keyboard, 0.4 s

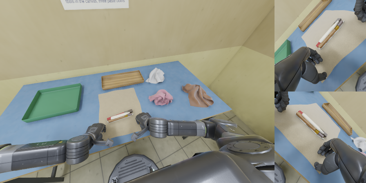R 27 579 236, 0 100 0, -47 0 88, 29, tips 15 26 124, 21 69 125, 4 72 125, -12 73 122, -28 75 109. L -196 576 176, 0 100 0, 6 0 -100, 36, tips 15 -22 124, 21 -72 125, 4 -73 125, -12 -73 121, -28 -75 109. Base. Camera 599, 1 74 67, 100 -1 0

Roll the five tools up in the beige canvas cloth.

R> f3 z7 thumb -1 -3 1 index 0 3 0 L> d1 f6
